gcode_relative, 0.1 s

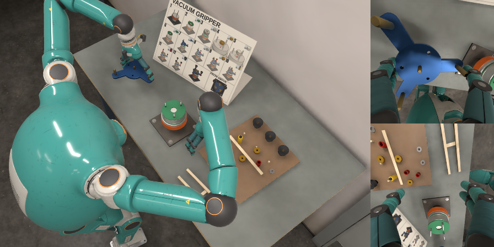R 416 -202 177, 0 0 -100, -100 0 0, 112, tips 0 -65 145, 12 64 147, -12 64 146. L 363 237 127, 6 -14 -99, 36 -92 15, 126, tips 0 72 146, 12 -75 146, -12 -75 146. Base. Camera 63 -672 1284, 25 44 -86, 87 -50 0

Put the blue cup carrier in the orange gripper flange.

T2 G91 G1 X2.0 Y-8.6 Z10.0 A-0.1 B-0.1 C0.7 S115.3
